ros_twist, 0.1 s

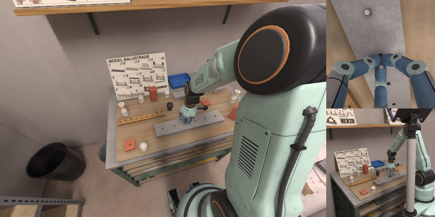R 390 -35 70, 0 0 -100, -74 67 0, 3, tips 0 -9 147, 9 5 147, -8 5 146. Base. Head -14 50. Camera 47 191 646, 62 -16 -77, -24 -97 0

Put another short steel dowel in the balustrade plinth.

twist: {linear: {x: 0.011, y: -0.001, z: -0.023}, angular: {x: 0.00, y: 0.00, z: 0.00}}
gripper: {position: 0.000}
thumb: {thumb_x: 0.000, thumb_y: 0.000, thumb_z: 0.000}
index: {index_x: 0.000, index_y: 0.000, index_z: 0.000}
middle: {middle_x: 0.000, middle_y: 0.000, middle_z: 0.000}
cmd_vel: {linear: {x: 0.000, y: 0.000}, angular: {z: 0.00}}
head: {pan: 0.00, tilt: 0.00}
